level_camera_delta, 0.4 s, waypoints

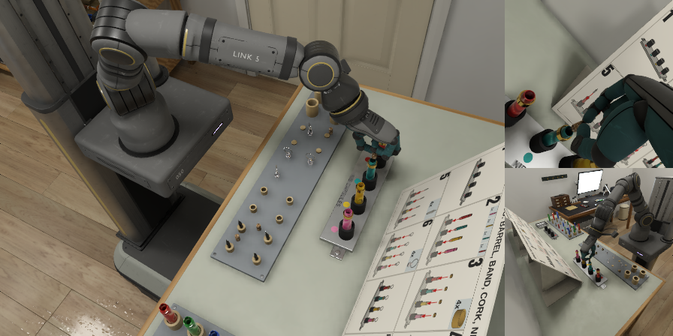R 146 671 499, -1 100 0, 88 1 -48, 0, tips 15 29 91, 16 45 92, 6 37 54. Base. Camera 1636, -9 80 59, 99 12 0

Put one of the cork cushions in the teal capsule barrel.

R500502501500500499500t500502498i500497498m500500501 B500500500
